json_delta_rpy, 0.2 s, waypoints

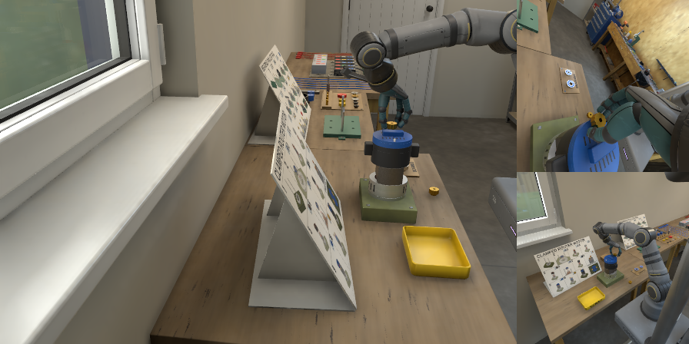R 446 -39 204, 0 0 -100, -77 -64 0, 30, tips 13 18 105, 18 60 105, 3 61 106. Base. Camera 572 1120 575, 16 -90 -40, -99 -17 -1

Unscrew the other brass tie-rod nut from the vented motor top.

{"arm": {"position": {"x": -0.7, "y": -0.4, "z": -0.1}, "rotation": {"roll": 0.0, "pitch": 0.0, "yaw": 0.5}, "grip": 0.32, "thumb": {"thumb_x": 0.0, "thumb_y": 3.0, "thumb_z": 0.0}, "index": {"index_x": 0.0, "index_y": -2.0, "index_z": 0.0}, "middle": {"middle_x": 1.0, "middle_y": -3.0, "middle_z": 0.0}}, "base": {"forward": 0.0, "left": -0.1, "turn_left": 0.0}}
